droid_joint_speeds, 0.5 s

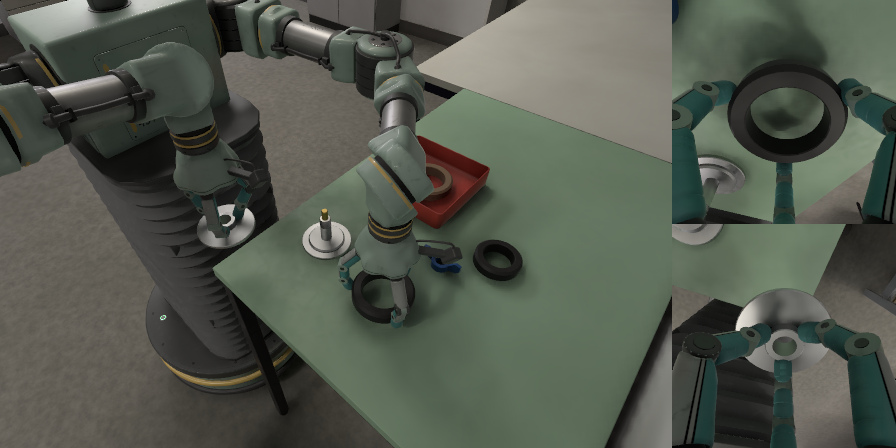R joints 112 24 -99 126 -102 94 -9, 353 -65 124, 0 0 -100, -18 -98 0, 29, tips 0 -22 146, 20 11 146, -21 11 145. L joints 90 12 -92 66 -124 107 -10, 596 55 34, 0 0 -100, 86 -50 0, 96, tips 0 59 147, 47 -26 147, -48 -28 147. Torso joints 257. Camera 804 -247 582, -49 47 -73, 72 69 -3

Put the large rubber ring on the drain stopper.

[0.02, 0.00, 0.01, -0.01, 0.02, 0.01, -0.01, 0.90, 0.000, -0.001, 0.003, 0.002, 0.000, 0.001, -0.002, 0.000, 0.002, 0.23, 0.16, 0.07, 0.42, 0.06, 0.24, 0.14, 0.43, 0.000, 0.002, 0.000, 0.004, -0.002, 0.000, -0.004, -0.004, 0.000, -0.009]
